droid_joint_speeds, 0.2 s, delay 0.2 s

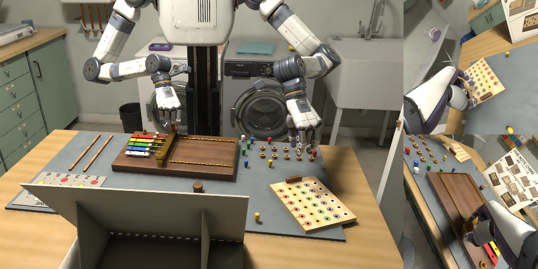R joints 10 34 -56 132 5 -77 38, 345 -55 934, 1 0 -100, 88 47 0, 17, tips 14 25 125, 15 70 126, 6 45 69, -10 42 61, -22 41 56. L joints 24 46 -28 106 22 -81 54, 561 342 988, 0 0 -100, -91 -41 0, 12, tips 11 -26 124, 21 -72 125, 6 -34 78, -12 -67 121, -18 -33 68. Torso joints 840. Base. Camera 1418 181 1490, -87 -11 -48, -12 99 -2

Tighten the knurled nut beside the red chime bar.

[0.00, 0.00, 0.00, 0.00, 0.00, 0.00, 0.00, 0.94, -0.013, 0.024, -0.003, 0.015, -0.023, -0.003, 0.000, 0.000, 0.000, 0.000, 0.000, 0.000, 0.000, 0.000, 0.000, 0.00, 0.00, 0.00, 0.00, 0.00, 0.00, 0.00, 0.88, 0.000, 0.000, 0.000, 0.000, 0.000, 0.000, 0.000, 0.000, 0.000, 0.000, 0.000, 0.000, 0.000, 0.000, 0.000, 0.000, 0.000, 0.000, 0.00]
